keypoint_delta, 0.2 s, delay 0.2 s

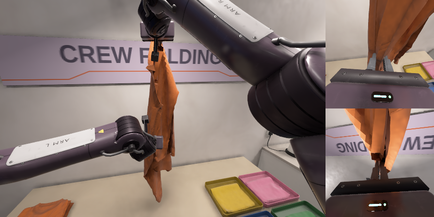R -15 -148 551, 2 0 100, -100 0 2, 3. L -53 289 495, 5 42 91, 100 0 -5, 19. Base. Head -10 15. Camera 898, 0 26 96, 100 1 0

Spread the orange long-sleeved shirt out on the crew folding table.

R500500500505499499496499499 L500501500491499500508499499 B500500500
